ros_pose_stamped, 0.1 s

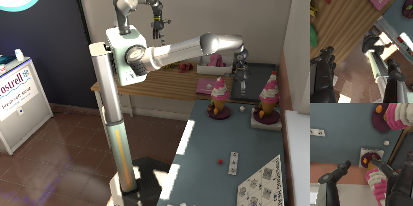R 649 -294 1069, 11 -2 -99, 41 91 3, 51, tips 0 -35 145, 23 103 129, 0 34 147, -23 103 129. L 347 321 1244, 0 0 -100, 0 -100 0, 126, tips 0 76 145, 23 -74 147, 0 -74 147, -23 -74 147. Base. Camera -159 -1424 1902, 19 81 -55, 95 -29 -10
right_pose: {position: {x: 0.6487, y: -0.2936, z: 1.0686}, orientation: {x: 0.212, y: 0.975, z: 0.002, w: 0.058}}
right_gripper: {position: 0.0514}
right_thumb: {thumb_x: 0.0000, thumb_y: -0.0354, thumb_z: 0.1453}
right_index: {index_x: 0.0230, index_y: 0.1026, index_z: 0.1291}
right_middle: {middle_x: 0.0000, middle_y: 0.0337, middle_z: 0.1465}
right_ring: {ring_x: -0.0230, ring_y: 0.1025, ring_z: 0.1289}
left_pose: {position: {x: 0.3471, y: 0.3209, z: 1.2438}, orientation: {x: 1.000, y: -0.001, z: -0.002, w: 0.001}}
left_gripper: {position: 0.1261}
left_thumb: {thumb_x: 0.0000, thumb_y: 0.0757, thumb_z: 0.1449}
left_index: {index_x: 0.0230, index_y: -0.0741, index_z: 0.1465}
left_middle: {middle_x: 0.0000, middle_y: -0.0741, middle_z: 0.1465}
left_ring: {ring_x: -0.0230, ring_y: -0.0741, ring_z: 0.1465}
base: {forward: 0.0000, left: 0.0000, turn_left: 0.000}

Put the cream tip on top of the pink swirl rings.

right_pose: {position: {x: 0.6487, y: -0.2939, z: 1.0684}, orientation: {x: 0.212, y: 0.975, z: 0.002, w: 0.058}}
right_thumb: {thumb_x: 0.0000, thumb_y: -0.0353, thumb_z: 0.1454}
right_index: {index_x: 0.0230, index_y: 0.1025, index_z: 0.1292}
right_middle: {middle_x: 0.0000, middle_y: 0.0336, middle_z: 0.1466}
right_ring: {ring_x: -0.0230, ring_y: 0.1021, ring_z: 0.1295}
left_pose: {position: {x: 0.3471, y: 0.3205, z: 1.2439}, orientation: {x: 1.000, y: -0.001, z: -0.002, w: 0.001}}
base: {forward: 0.0003, left: 0.0002, turn_left: 0.004}
